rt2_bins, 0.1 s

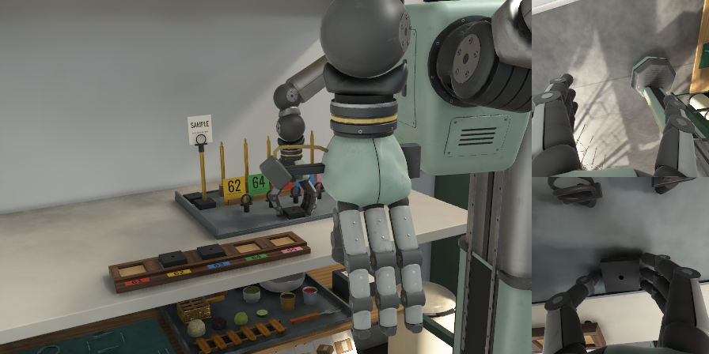R 218 -509 27, -1 0 -100, -98 -21 1, 60, tips 0 -40 145, 23 38 147, 0 38 147, -23 38 146. L 332 449 284, 0 0 -100, 0 -100 0, 126, tips 0 76 145, 23 -74 147, 0 -74 147, -23 -74 147. Base. Camera 489 926 527, -13 -95 -27, -99 14 -3

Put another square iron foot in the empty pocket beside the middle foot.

0 128 128 128 128 128 128 135 128 130 128 128 126 128 128 127 128 128 127 128 128 128 128 128 128 128 0 128 128 128 128 128 128 128 128 128 128 128 128 128 128 128
